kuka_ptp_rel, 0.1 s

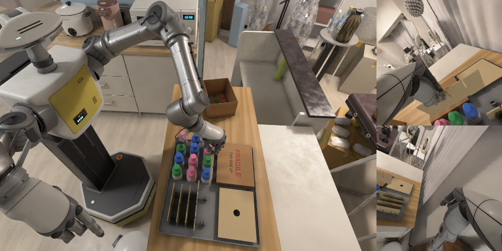R joints 83 107 -47 111 -84 86 -140, 474 -408 430, 0 0 -100, 98 -20 0, 71, tips 9 -10 133, 17 108 136, 6 47 81, -11 43 72. L joints 118 29 -112 79 -99 57 -89, 709 -25 222, 11 1 -99, -98 -17 -11, 0, tips 17 -42 135, 18 -57 136, 7 -47 73, -11 -44 65. Torso joints 735. Base. Camera 737 -447 900, -19 59 -78, 95 30 0

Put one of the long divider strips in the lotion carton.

R: PTP_REL {A1 -0.03, A2 0.06, A3 -0.02, A4 -0.01, A5 0.03, A6 -0.07, A7 -0.05}
R: GRIP(71.9)
L: PTP_REL {A1 0.04, A2 2.97, A3 -0.68, A4 2.76, A5 -1.17, A6 -0.75, A7 0.18}
